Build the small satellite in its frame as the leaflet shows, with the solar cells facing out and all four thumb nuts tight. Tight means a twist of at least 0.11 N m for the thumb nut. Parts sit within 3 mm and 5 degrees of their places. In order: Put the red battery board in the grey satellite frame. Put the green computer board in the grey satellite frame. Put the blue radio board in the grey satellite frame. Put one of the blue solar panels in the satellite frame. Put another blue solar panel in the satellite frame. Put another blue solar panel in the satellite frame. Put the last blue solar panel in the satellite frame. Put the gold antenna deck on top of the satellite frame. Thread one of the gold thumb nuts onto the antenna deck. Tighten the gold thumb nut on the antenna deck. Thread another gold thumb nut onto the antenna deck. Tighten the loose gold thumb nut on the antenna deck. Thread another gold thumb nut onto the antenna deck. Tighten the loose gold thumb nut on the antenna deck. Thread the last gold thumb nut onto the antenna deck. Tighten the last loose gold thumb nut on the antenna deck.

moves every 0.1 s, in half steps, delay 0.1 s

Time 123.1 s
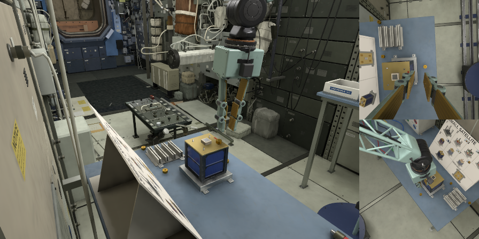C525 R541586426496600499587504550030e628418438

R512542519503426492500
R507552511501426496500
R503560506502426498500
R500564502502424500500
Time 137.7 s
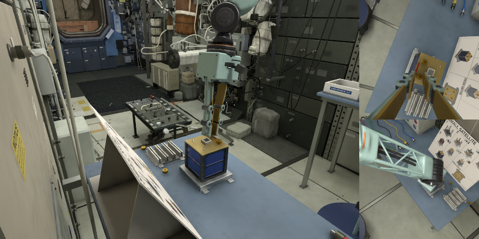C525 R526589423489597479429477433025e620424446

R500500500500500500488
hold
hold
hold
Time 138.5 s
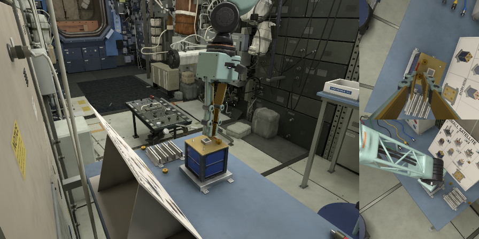C525 R525589422489597479428478434017e620424446

R502500500492562487500
R502500500492578483500
R500500500492580483500
R500500500492578483500
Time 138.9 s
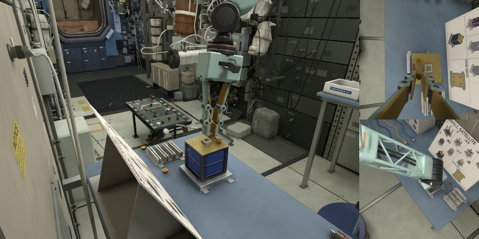C525 R526588422489597480403485482016e620424446

R500502500490578483500
R500502500490578483500
R500502500490578483500
R500500500492578483500
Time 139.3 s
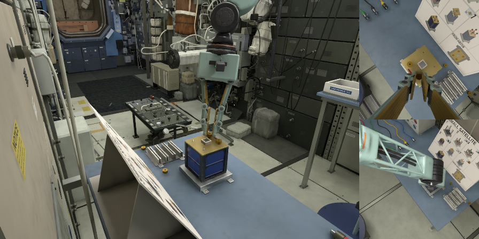C525 R526589422488597479412500548016e620424446

R500500500492578483500
R500500500490578483500
R500500500490580483500
R500498502490580483500
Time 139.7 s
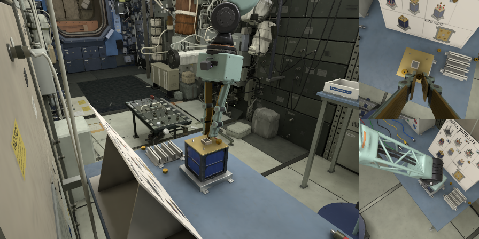C525 R526589422488597480456513589017e620424446

R500498502489578481500
R500500502490578483500
R500500500490578483500
R500500500492578483500
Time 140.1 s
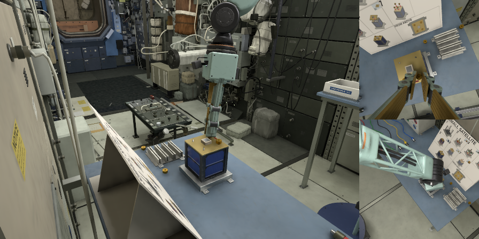C525 R526589422488597479509522597017e620424446

R498500502492580483500
R498500502490580483500
R500500502490578483500
R500500502490578483500
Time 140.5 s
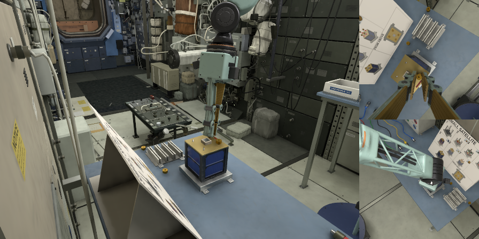C525 R526589422489597479565523572017e620425446

R500500502492580485500
R500502502492580485500
R500502502492578483500
R500502502489578481500
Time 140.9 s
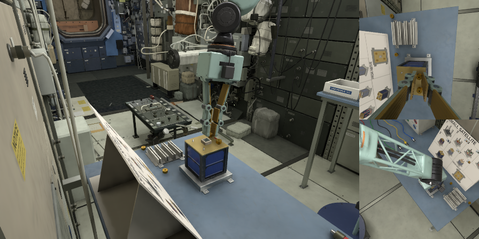C525 R526589422489597480598514513016e620424446

R500502502490578483500
R500502502490580485500
R500500502492580483500
R500500502491578481500
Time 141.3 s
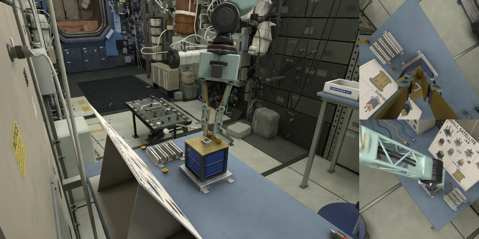C525 R526589422489597479588500453016e620424446

R500500500492578483500
R500500500490580485500
R500500500490580483500
R498500502489578481500
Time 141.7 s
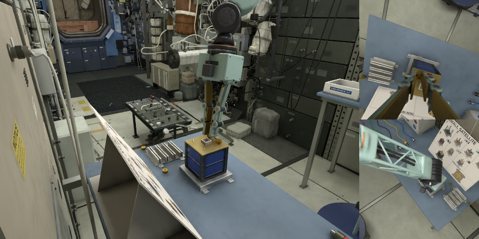C525 R526589422488597479552488415016e620424446

R498500500491578481500
R498500500492578485500
R498500500493556491500
hold
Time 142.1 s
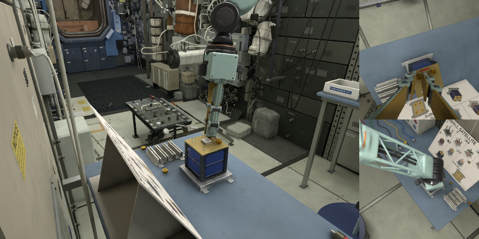C525 R526589422489597479500479402017e620424446

hold
R498500502500500500510
R498500502500500500508
hold
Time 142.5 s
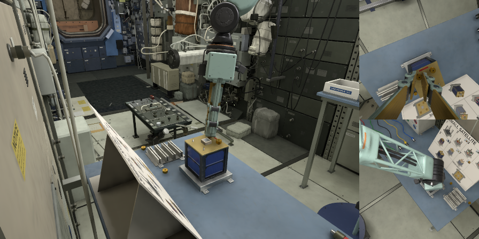C525 R525589423489597479498479402024e620425446

hold
hold
R500500500503476506500
R502500500508444513500
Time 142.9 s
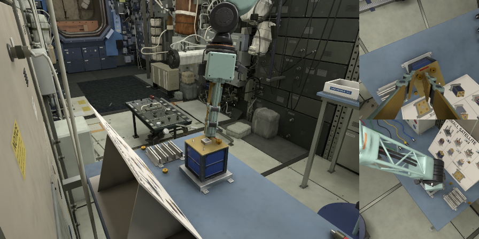C525 R525589423489597479512480403025e620425447

R502498500510426517500
R500498498510420517500
R498500500508420517500
R500502500508420517500
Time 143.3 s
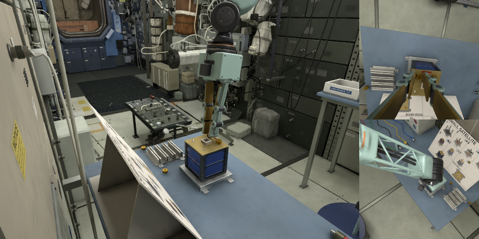C525 R525588423489597479568492427025e620424446

R500500500508422517500
R500500500510422517500
R500500500510422517500
R500500500508422517500
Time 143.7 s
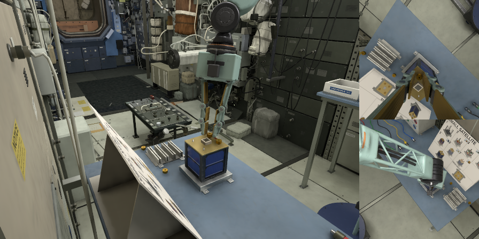C525 R526588423488597480595505471025e620424446

R500500500508420515500
R500500500510420515500
R500500500510422517500
R500500500508422517500
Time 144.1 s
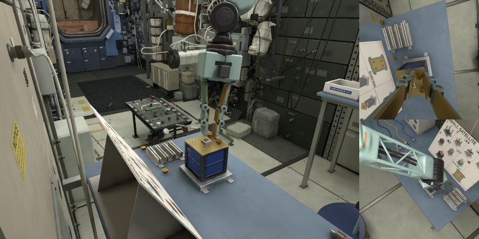C525 R526588423489597480593517531025e620424446

R500500500508422517500
R500502500508422517500
R502500500510422517500
R500500502510420517500
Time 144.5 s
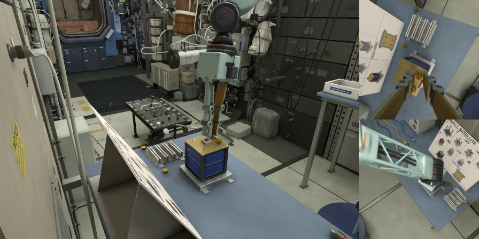C525 R526589423489597480549523584025e620424446

R500500500508420517500
R500500500508422517500
R500500500510422517500
R500500500510422517500
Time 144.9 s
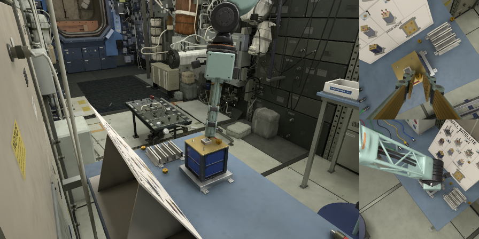C525 R526588423488597479497521598025e620424446

R500500500510422517500
R500500500508422517500
R500500500508420517500
R500500500510422515500
